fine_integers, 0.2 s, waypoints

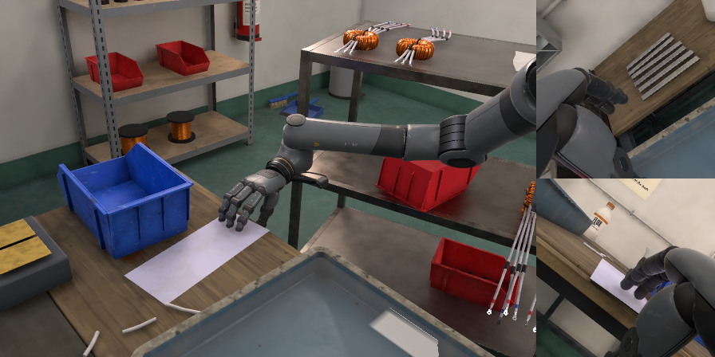R 313 -640 -14, 63 13 -76, 75 15 64, 80, tips 16 -2 124, 28 94 125, 6 95 125, -17 95 121. L 605 -34 248, 0 0 -100, -100 0 0, 96, tips 17 13 122, 29 -106 123, 6 -107 125, -18 -107 121. Camera 847 -33 571, -60 -62 -50, -73 68 3
31269,-64015,-1412,16490,20112,7351,8023,1626,-181,12412,2793,9442,12477,560,9543,12491,-1688,9483,12148,60542,-3442,24779,-22213,22216,1,9600,1684,1263,12196,2906,-10597,12349,560,-10689,12459,-1799,-10703,12099

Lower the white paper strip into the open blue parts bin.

30565,-64040,-1912,16512,20155,7311,7992,1637,-100,12411,2802,9405,12470,560,9560,12491,-1653,9438,12141,60542,-3439,24763,-22215,22214,2,9600,1684,1263,12196,2906,-10597,12349,560,-10689,12459,-1799,-10703,12099
